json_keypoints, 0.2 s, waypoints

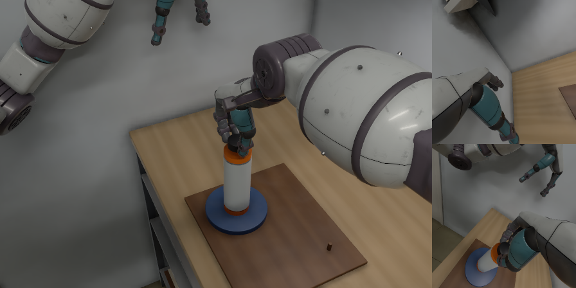R 660 79 224, -1 0 -100, 31 95 -1, 29, tips 20 31 153, 30 81 154, 5 81 154. L 762 347 341, 0 0 -100, -100 0 0, 119, tips 21 13 152, 30 -130 154, 6 -130 154. Camera 193 -350 767, 52 54 -66, 71 -70 -2
{"right": {"points": [660.8, 79.1, 343.8, 652.1, 55.2, 223.9, 667.4, 101.9, 223.6], "thumb": [20.1, 31.3, 153.1], "index": [30.5, 80.7, 154.4], "middle": [5.4, 81.0, 153.8]}, "left": {"points": [761.6, 346.7, 461.3, 692.1, 346.6, 341.3, 831.1, 346.6, 341.3], "thumb": [21.3, 13.5, 151.9], "index": [30.0, -129.6, 153.6], "middle": [5.8, -130.1, 154.5]}}

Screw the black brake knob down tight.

{"right": {"points": [659.7, 80.4, 344.8, 650.4, 65.7, 224.8, 669.7, 94.2, 224.7], "thumb": [25.1, 60.3, 144.1], "index": [29.4, 61.7, 148.4], "middle": [6.1, 71.2, 150.1]}, "left": {"points": [761.9, 346.9, 461.1, 692.4, 346.9, 341.1, 831.4, 346.8, 341.1]}}
